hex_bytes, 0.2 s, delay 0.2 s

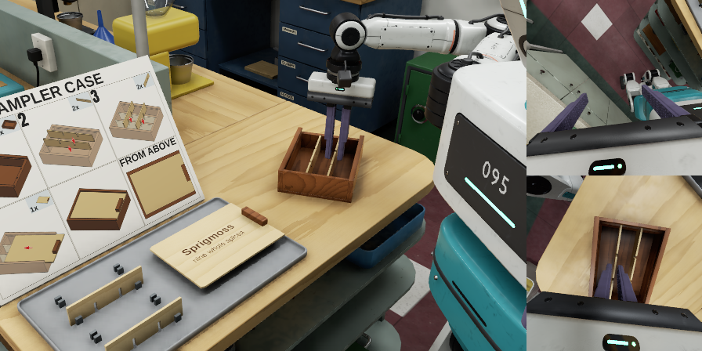R 160 586 1047, -2 100 -3, -97 -1 26, 14. L 229 307 237, 0 100 0, -23 0 97, 128. Base. Camera 638, 1 53 85, 100 -1 0

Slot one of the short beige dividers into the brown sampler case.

9F58A27A98017F7878D7F800800800800800800000800800800
